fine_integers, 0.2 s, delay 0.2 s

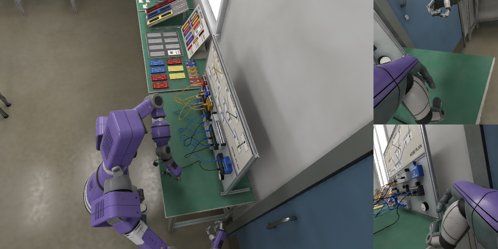R 475 -264 120, -10 86 -50, 80 37 47, 12, tips 18 28 106, 18 66 108, 6 43 74, -10 40 66. L 298 47 80, -13 -16 -98, -76 65 0, 11, tips 18 -29 107, 18 -65 108, 6 -44 74, -10 -40 66. Base. Camera 167 -446 1576, 17 50 -85, 98 -19 8
47493,-26423,11964,-9974,-21173,-11439,1180,1760,2797,10615,1769,6624,10781,648,4330,7380,-997,3992,6612,29811,4749,8029,12427,-26788,1327,1078,1761,-2857,10675,1762,-6494,10785,639,-4375,7417,-988,-4021,6612,0,0,0

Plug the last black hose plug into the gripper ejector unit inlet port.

47503,-26437,11958,-9974,-21176,-11440,1196,1756,2794,10607,1770,6625,10777,648,4322,7318,-998,3982,6555,28461,7702,6034,8713,-28085,961,1071,1758,-2839,10677,1759,-6497,10779,634,-4389,7370,-990,-4021,6621,2,0,0
